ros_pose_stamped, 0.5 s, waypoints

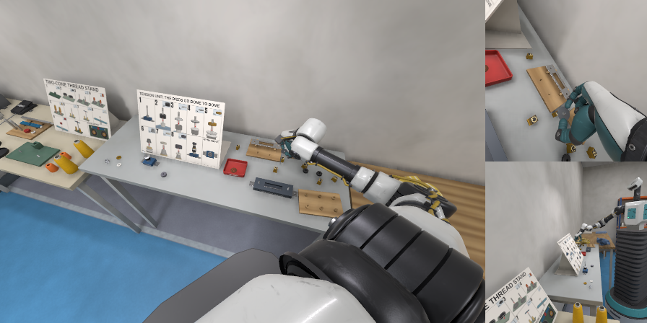R 422 -491 102, 0 0 -100, 95 -31 0, 15, tips 17 22 107, 19 60 109, 7 45 63, -10 43 56, -22 41 51. Base. Head -32 50. Camera 56 -47 688, 54 -34 -77, -53 -85 0
pose: {position: {x: 0.4218, y: -0.4912, z: 0.1024}, orientation: {x: 0.808, y: 0.589, z: 0.000, w: 0.002}}
gripper: {position: 0.0148}
thumb: {thumb_x: 0.0172, thumb_y: 0.0223, thumb_z: 0.1072}
index: {index_x: 0.0189, index_y: 0.0596, index_z: 0.1091}
middle: {middle_x: 0.0067, middle_y: 0.0447, middle_z: 0.0625}
ring: {ring_x: -0.0099, ring_y: 0.0431, ring_z: 0.0556}
little: {little_x: -0.0216, little_y: 0.0413, little_z: 0.0511}
base: {forward: 0.0000, left: 0.0000, turn_left: 0.000}
head: {pan: -0.560, tilt: 0.873}

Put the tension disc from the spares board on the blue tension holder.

pose: {position: {x: 0.4091, y: -0.4042, z: 0.1121}, orientation: {x: 0.599, y: 0.800, z: 0.000, w: 0.000}}
gripper: {position: 0.0004}
thumb: {thumb_x: 0.0168, thumb_y: 0.0249, thumb_z: 0.1055}
index: {index_x: 0.0197, index_y: 0.0529, index_z: 0.1059}
ring: {ring_x: -0.0100, ring_y: 0.0434, ring_z: 0.0553}
little: {little_x: -0.0211, little_y: 0.0409, little_z: 0.0511}
base: {forward: -0.0001, left: -0.0001, turn_left: 0.000}
